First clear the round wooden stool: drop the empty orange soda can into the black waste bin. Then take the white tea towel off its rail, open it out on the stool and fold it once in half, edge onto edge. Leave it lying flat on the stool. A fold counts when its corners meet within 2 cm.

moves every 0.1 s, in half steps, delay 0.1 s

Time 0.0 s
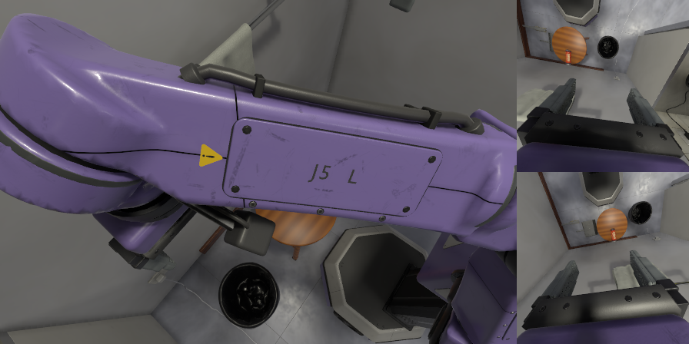C566 R553566350500600500437500422094e625554342 L478582271500600500437500423094e556557264

hold
R500502500 L500502500
R500508500e500508500 L500508500e500508500
R500518500e500518500 L500518500e500518500
R500528500e500530500 L500528500e500530500
R500538500e500540500 L500538500e500540500
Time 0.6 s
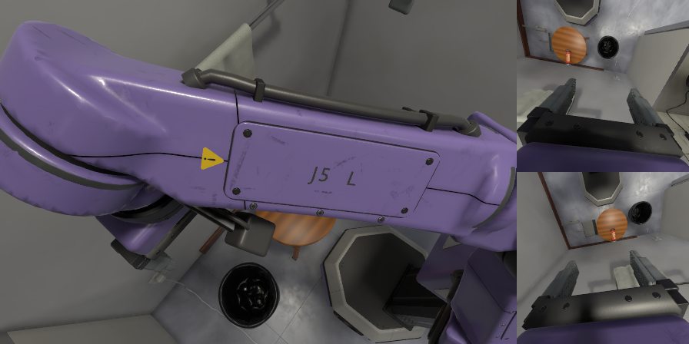C566 R553567350500600500437500422094e625555343 L478583271500600500437500423094e556558264

R500548500e502546500 L500546500e500546500
R500558500e507550503 L500556500e502552502
R502562500e509550505 L500562500e505554503
R502562500e507552503 L502562500e505554503
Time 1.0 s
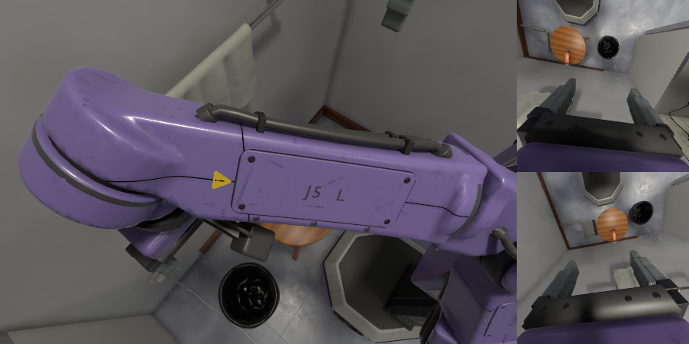C566 R553575350500600500437500423094e625562343 L478591271500600500437500423094e556565264

R502560500e504552501 L502558500e503554504
R500556500e502552500 L500554500e500554502
R500550500e498552500 L500550500e500552500
R500550500e498552500 L500552500e500552500
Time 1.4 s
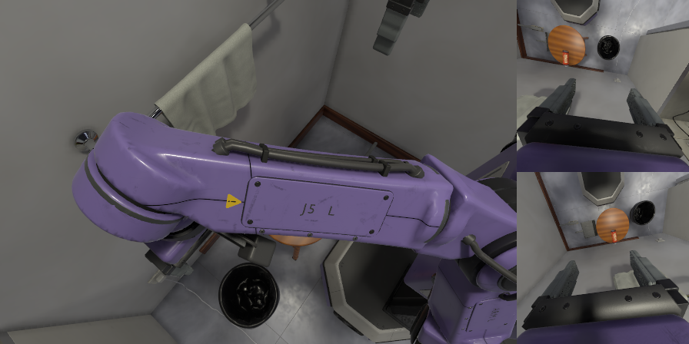C566 R553585350500600500437500423094e626571343 L478601271500600500437500423094e556574265

R500552500e500552500 L500554500e500552500
R500552500e500552500 L500552500e500552500
R500550500e500552500 L500550500e500552498
R500552500e500552500 L500550500e500552500
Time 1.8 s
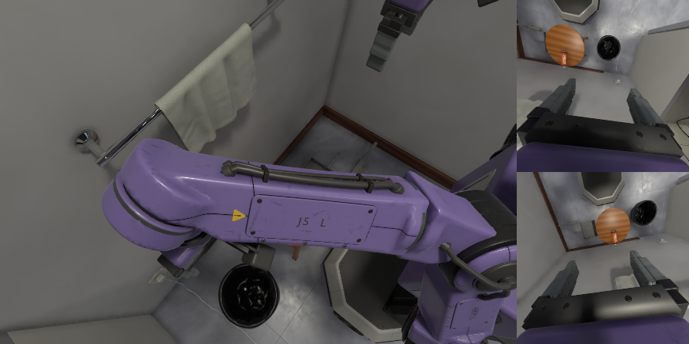C566 R553594350500600500437500422094e626580343 L478610271500600500437500423094e556583265

R500552500e500552500 L500552500e500552500
R500550500e500552500 L500550500e500552500
R502548500e500552500 L500550500e500550498
R502552500e500552500 L502552500e500552500
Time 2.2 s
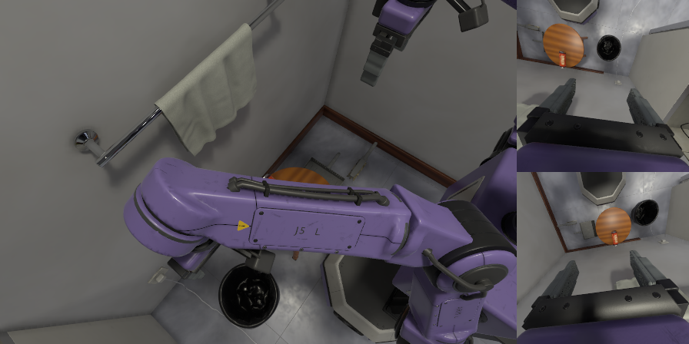C566 R553603350500600500437500423094e626589343 L478619271500600500437500423094e556592265

R500552500e500554498 L502550500e500552498
R500554500e500554500 L500552500e500554500
R500554500e500554500 L500552500e500554500
R500554500e500554500 L500554500e500554500
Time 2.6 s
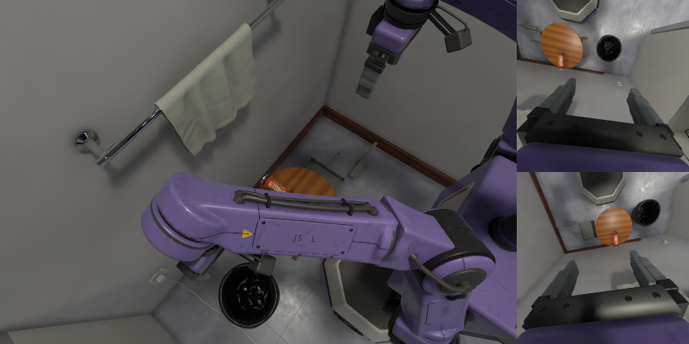C566 R553612350500600500437500423094e626598343 L478628271500600500437500423094e556601265

R500552500e500554500 L500554500e500554500
R500552500e500552500 L500552500e500552500
R500550500e500552500 L500550500e500552500
R500550500e500552500 L500550500e500552500
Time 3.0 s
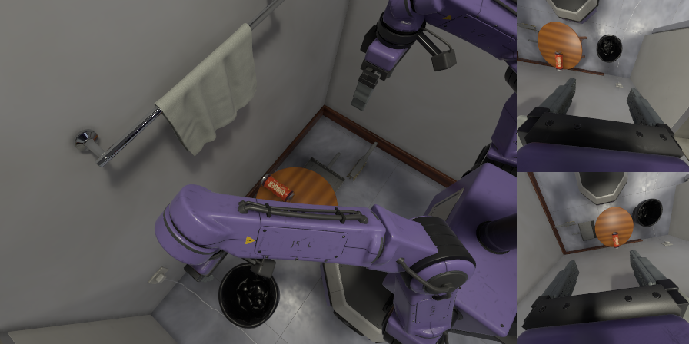C566 R553621350500600500437500423094e626607343 L478637271500600500437500423094e556610265

R500552500e500552500 L500552500e500552500
R500552500e500552500 L500552500e500552500
R500552500e502552500 L500552500e500552500
R502550500e500552500 L500550500e500552498
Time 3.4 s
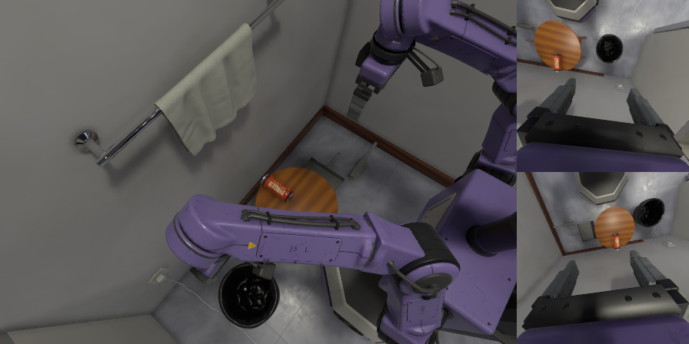C566 R553630350500600500437500422094e626616343 L478646271500600500437500423094e556619265

R502544500e495554497 L502544500e497552496
R500536500e491552495 L502536500e497548492
R500526500e491540495 L500526500e497536494
R500516500e496522499 L500516498
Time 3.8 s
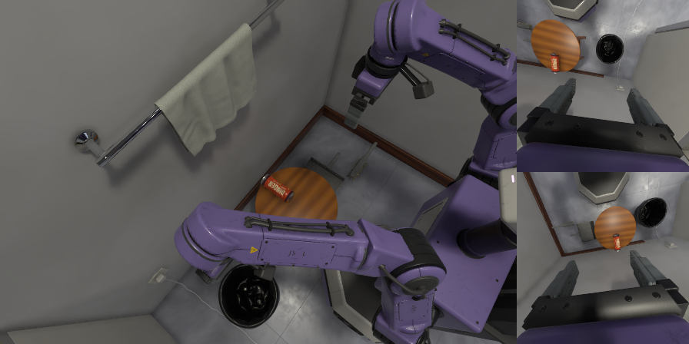C566 R553637350500600500437500423094e625625343 L478654271500600500437500423094e556628264

hold
hold
hold
hold
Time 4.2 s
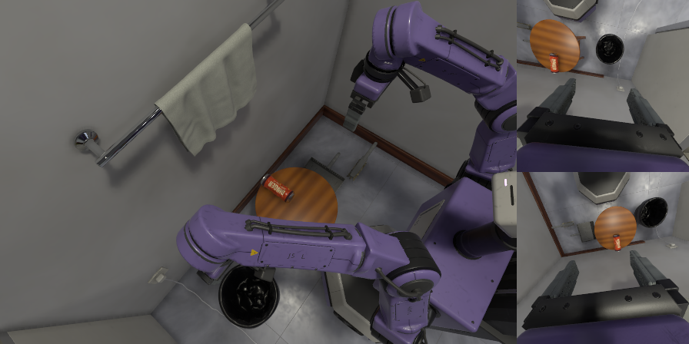C566 R553639350500600500437500423094e625628343 L478655271500600500437500423094e556630264

hold
Le502494484
Le501486467
Le501482455
L500502502500502500500e501484455
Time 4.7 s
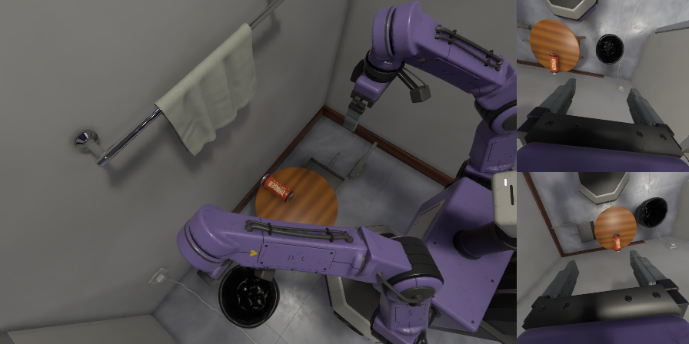C566 R553639350500600500437500423094e625628343 L478656271500600500437500423094e556630262

L503508510500508500500e506490473
L507520519500518502500
L511538535500532502500
L518556550503548504500
